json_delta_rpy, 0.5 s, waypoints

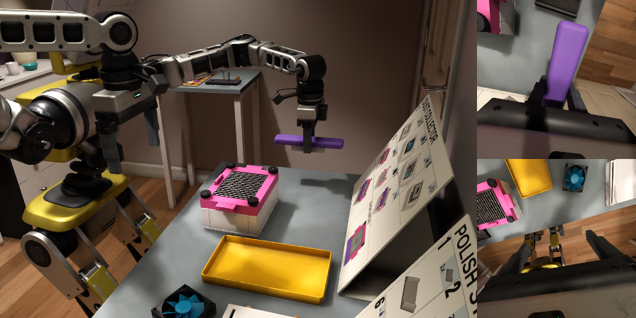R 282 -192 1064, 0 0 -100, 0 -100 0, 110. L 497 264 909, 0 0 -100, -6 100 0, 37. Base. Camera 710 -734 1351, -35 83 -43, 93 36 -6

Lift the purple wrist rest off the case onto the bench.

{"right": {"position": {"x": 0.0, "y": 0.0, "z": -0.1}}, "left": {"position": {"x": 7.1, "y": 4.0, "z": -50.9}, "rotation": {"roll": 0.0, "pitch": 0.0, "yaw": -3.0}, "grip": 0.28}, "base": {"forward": -0.1, "left": 0.0, "turn_left": 0.0}}
